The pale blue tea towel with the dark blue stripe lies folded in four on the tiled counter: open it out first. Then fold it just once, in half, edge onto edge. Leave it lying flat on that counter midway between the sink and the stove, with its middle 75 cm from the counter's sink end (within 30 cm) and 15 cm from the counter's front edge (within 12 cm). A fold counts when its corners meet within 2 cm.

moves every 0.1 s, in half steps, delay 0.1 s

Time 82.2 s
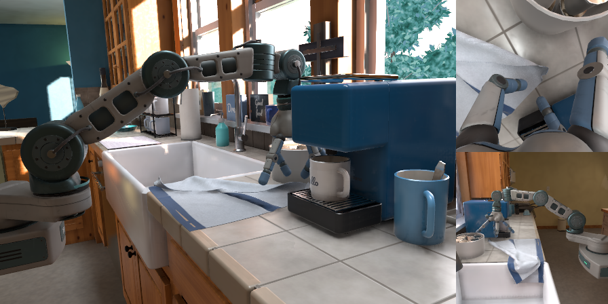C510 R540554483509599506569498428032t500474657i623500639m500526657r378500639e467493454

R502500500500500498500m500501501
hold
hold
R502516504500500506500
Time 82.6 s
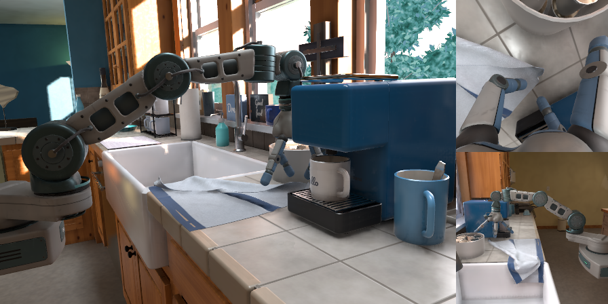C510 R541555483510599506568498427034t500473658i624500638m500527658r376500638e467494455

R504534504498500510500
R506548504498500510500
R502544502498500506500
R502532500
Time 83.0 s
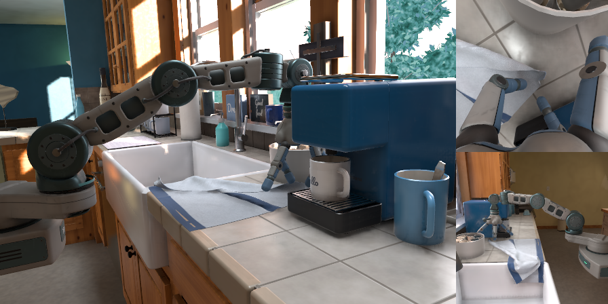C510 R542561484504600505568501427035t500473658i624500638m500527658r376500638e471498457

R502520500500500502500
R500514500
R500512502
R500508500
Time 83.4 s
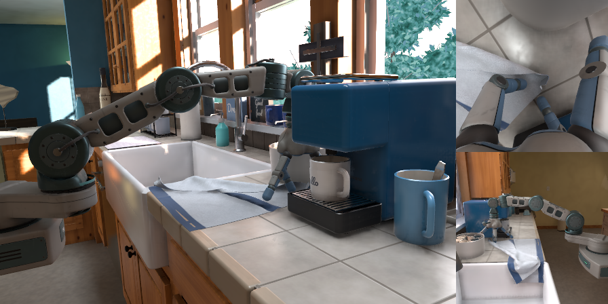C510 R542566484502600505568502427035t500473658i624500638m500527658r376500638e472501458

R500504500
hold
hold
R498504502t500506500m500495500
R496504504
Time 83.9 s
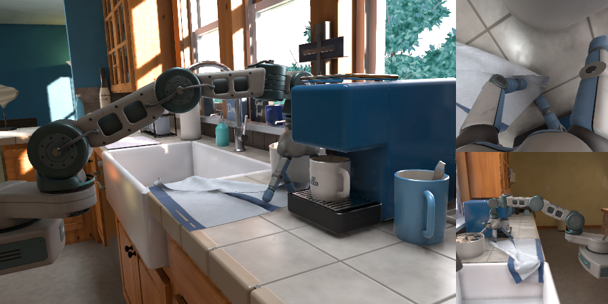C510 R542567484503600505568501427034t500473658i624500638m500526657r376500638e472501458

R494504506t500506500m500495500
R494504506t500506500m500495500
R496504504t500506500m500495500
R496504504t500506500m500495500
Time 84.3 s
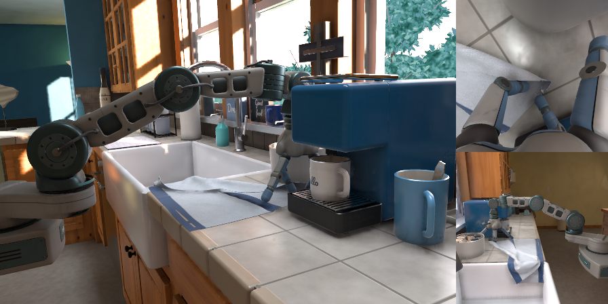C510 R541567485503600505568501427019t500482658i624500638m500520657r376500638e471500458

R496504504t500506500m500495500
R494502504t500505500m500495500
R496502504t500505500m500495500
R496502504t500505500m500495500
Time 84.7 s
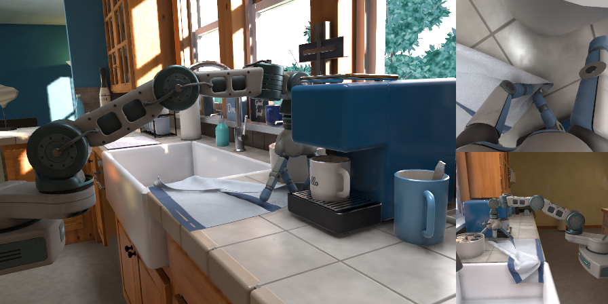C510 R540567486503600505568502427007t500489658i624500638m500515657r376500638e471499458

R496502504t500505500m500495500
R496502504t500505500m500495500
R496504504t500506499m500494499
R494504504t500503498m500496498
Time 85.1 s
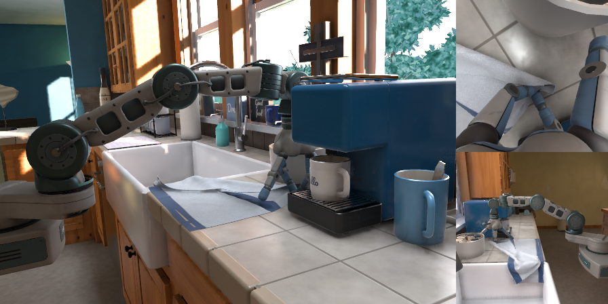C510 R540567486503600505568501427000t500493659i624500638m500512659r376500638e470499459

Rt500507496i496500503m500489495r502500502
Ri493500506r505500505
R500504502t500508496r507500506
Ri493500505r506500505
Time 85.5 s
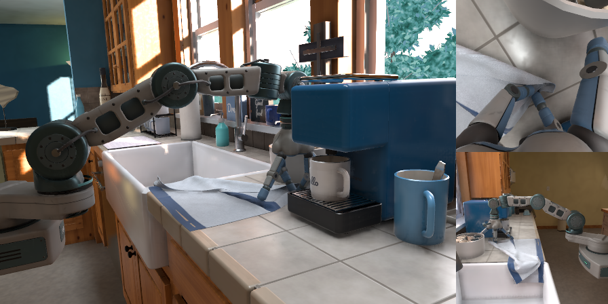C510 R539567487503600505568501427000t500493659i621500641m500512659r378500640e470498459

Ri493500505r505500504
Ri493500505r505500504
R498502502i495500504r505500504e498504496
R494488500498496498500i495500504r503500502e492498496
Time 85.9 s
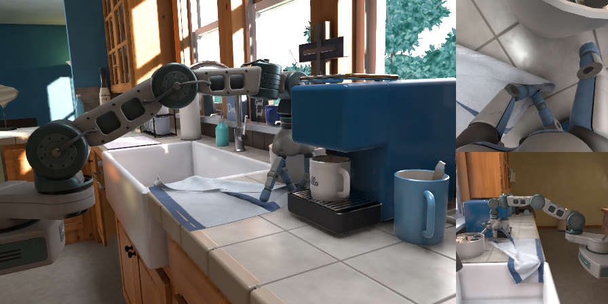C510 R539567487503600505568501426000t500493659i613500647m500512659r385500645e470498459

R492472496498494496500i496500503r500500499
R488458492498494496500i498500501r499500499
R486454490496494496500r503500502
R488458492496494496500r506500504
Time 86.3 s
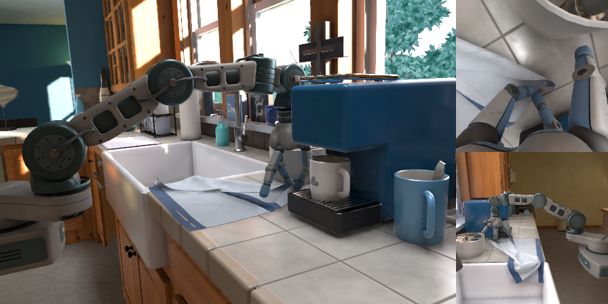C510 R537560486505600503571499429000t500493659i608500651m500512659r387500647e466494457

R492466496498494498500i499500500
R496482498
R500496498498500500500
hold
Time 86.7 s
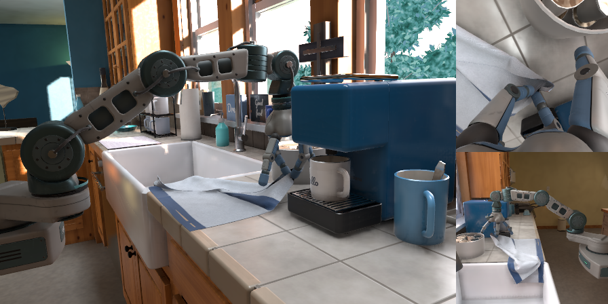C510 R536555485507600502573497432000t500493659i607500651m500512659r392500650e464492457

hold
hold
R486484492498486500500
R474468484498472498500
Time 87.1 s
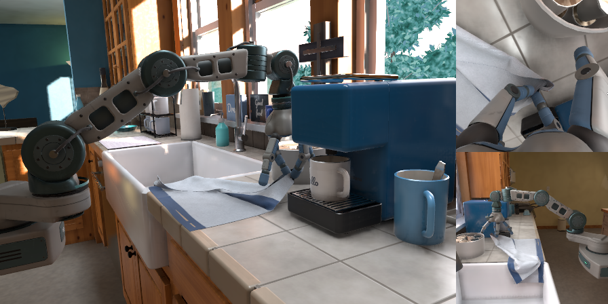C510 R536555484507600501573496431000t500493659i607500651m500512659r392500651e464492458

R464458474498460498500
R458456468496454498500
R454460466496448500500
R452466464496444500500
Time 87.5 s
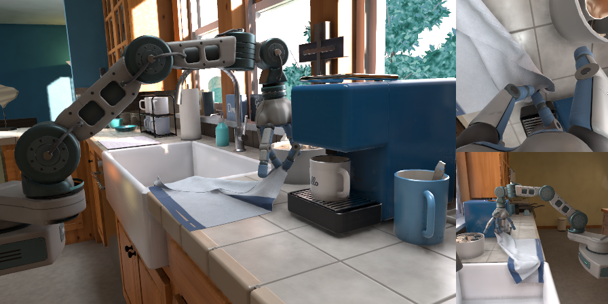C510 R529547479508600501588493454000t500493659i607500651m500512659r393500651e457483452

R452474460496444502500
R452482458494444504500
R454488460494442504500e464482464
R454492460496442504500
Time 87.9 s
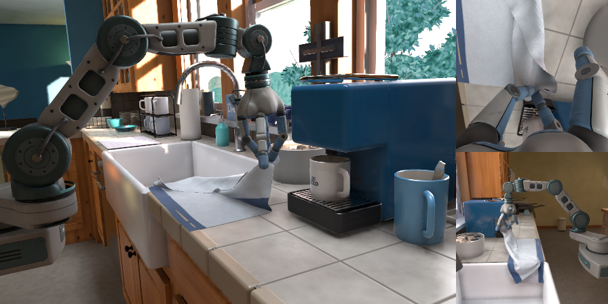C510 R519541471507600501600493494000t500493659i607500651m500512659r393500651e447476444

R454498458496444504500
R456504458496444504500
R458512460498444506500
R458516460498444506500
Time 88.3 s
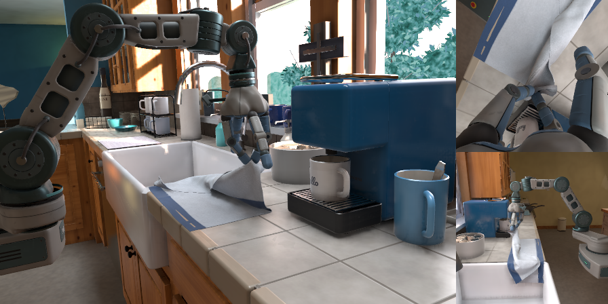C510 R509540463505600501593495536000t500493659i607500651m500512659r393500651e438472436

R458520460498444504500
R458524460498444504500
R458530460498444504500
R460538460498444502500
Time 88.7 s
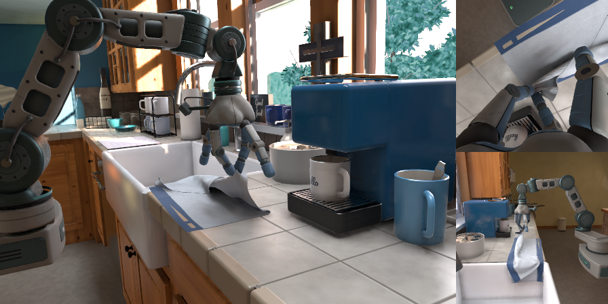C510 R499545454501600501570499571000t500494659i607500651m500512659r393500651e431469429

R462542464498444500500
R466544466500448500500
R472542470500452502500
R476542476500456502500
